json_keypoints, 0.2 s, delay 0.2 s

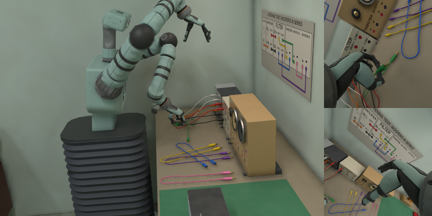R 455 -141 1305, -5 10 -99, 100 -7 -6, 81, tips 13 -10 103, 18 89 104, 3 90 105. L 352 -36 872, 4 20 -98, -98 18 -1, 0, tips 14 -30 89, 20 -47 91, 6 -37 53. Base. Camera 293 -1737 1562, -1 94 -33, 100 -2 -9
{"right": {"points": [461.9, -153.2, 1424.7, 405.3, -137.4, 1308.6, 505.5, -144.0, 1302.4], "thumb": [12.6, -10.3, 103.3], "index": [17.8, 89.0, 104.3], "middle": [3.4, 89.6, 105.3]}, "left": {"points": [346.3, -59.8, 989.2, 341.6, -34.4, 871.6, 361.5, -38.0, 871.7], "thumb": [13.6, -29.6, 89.2], "index": [19.6, -47.5, 91.2], "middle": [5.6, -37.4, 52.8]}, "base": [0.0, 0.0, 0.000]}

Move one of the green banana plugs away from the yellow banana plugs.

{"right": {"points": [462.8, -154.0, 1424.3, 406.1, -138.0, 1308.3, 506.3, -144.7, 1302.1]}, "left": {"points": [306.7, -44.6, 929.3, 303.5, -18.2, 811.8, 322.9, -23.3, 811.9], "thumb": [17.5, -39.6, 85.2], "index": [17.4, -37.1, 84.5], "middle": [5.6, -37.4, 52.7]}, "base": [0.0, 0.1, 0.000]}
